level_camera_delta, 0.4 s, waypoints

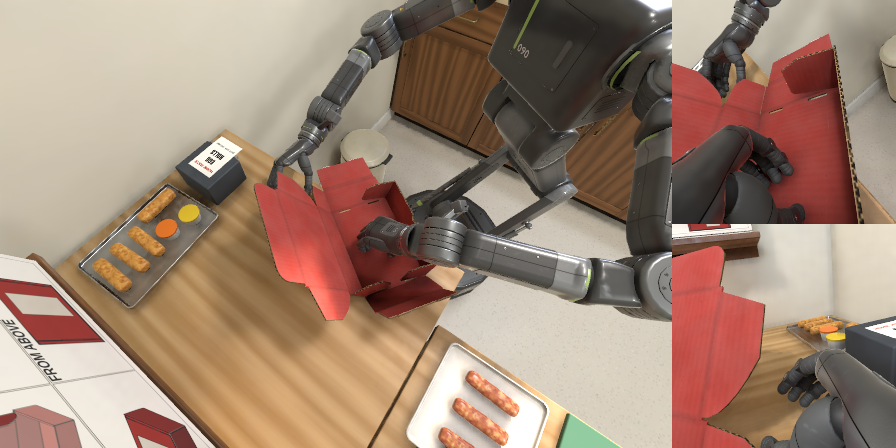R -109 636 430, 8 62 -78, -91 -28 -31, 46, tips 15 17 124, 21 77 125, 4 77 125, -12 78 121, -28 79 109. L 104 661 301, -1 100 0, 73 0 -69, 30, tips 16 -24 125, 21 -69 126, 4 -69 125, -12 -70 121, -27 -71 110. Base. Camera 1539, -1 88 48, 100 1 0

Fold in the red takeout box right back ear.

R500502500501500500501t500500500i500501500m500500500r500500500l500500501 L503514500500500499498t499497500i500499500m500500500l500500500
